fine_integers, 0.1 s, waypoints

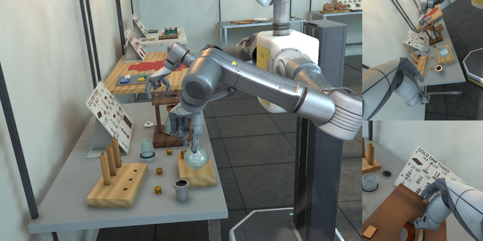R 562 -262 223, 0 1 -100, 100 -1 0, 58, tips 13 14 134, 26 88 136, 7 88 135, -11 47 60. L 442 519 315, 0 -1 -100, -45 89 -1, 20, tips 14 -25 134, 16 -77 135, 7 -47 80, -11 -44 71. Base. Camera 456 1425 727, 1 -94 -35, -100 2 -7
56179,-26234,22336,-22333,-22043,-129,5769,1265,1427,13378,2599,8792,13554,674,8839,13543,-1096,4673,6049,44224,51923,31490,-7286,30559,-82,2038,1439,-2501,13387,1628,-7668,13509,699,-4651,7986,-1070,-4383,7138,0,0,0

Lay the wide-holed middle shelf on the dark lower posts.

56195,-26189,22313,-22399,-21931,49,4550,1264,1369,13320,2597,8850,13603,674,8847,13543,-1095,4680,6051,44284,51901,31460,-7285,30563,-63,2111,1423,-2460,13387,1686,-7722,13487,694,-4664,8011,-1057,-4393,7049,31,13,-11
